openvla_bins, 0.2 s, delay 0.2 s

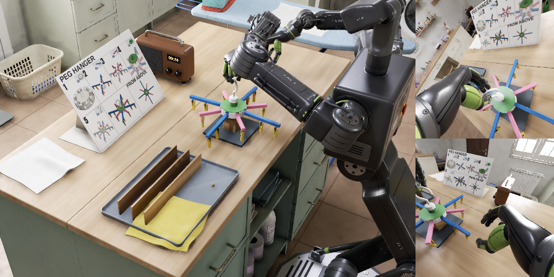R 216 -286 2036, -26 95 17, -93 -29 23, 38, tips 15 20 124, 24 73 125, 7 74 125, -9 40 66, -21 39 60. L 92 -208 1849, 0 80 60, 95 -18 25, 11, tips 15 -33 124, 24 -60 126, 7 -59 125, -10 -40 66, -21 -39 60. Base. Camera 1162, 0 -80 -60

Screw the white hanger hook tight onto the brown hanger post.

128 128 128 128 128 128 103 128 128 128 128 128 128 128 128 128 128 128 128 128 128 128 128 128 128 128 128 128 0 128 127 127 128 129 127 128 128 128 128 128 128 128 128 127 128 128 128
